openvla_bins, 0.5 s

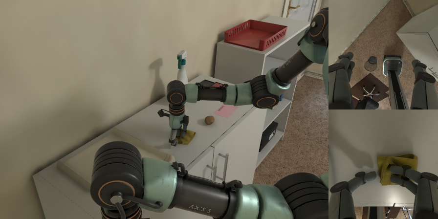R 57 124 1266, 6 79 61, 42 -57 71, 26, tips 0 -22 129, 12 21 131, -12 21 131. L -62 289 545, 1 85 52, -10 -52 85, 126, tips 0 75 145, 12 -74 147, -12 -74 147. Camera 778, 0 -85 -52

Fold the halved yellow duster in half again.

116 137 104 79 116 148 52 128 128 128 128 128 128 128 128 128 128 128 128 128 128 128 255 128 128 128 128 128 128 128 128 128
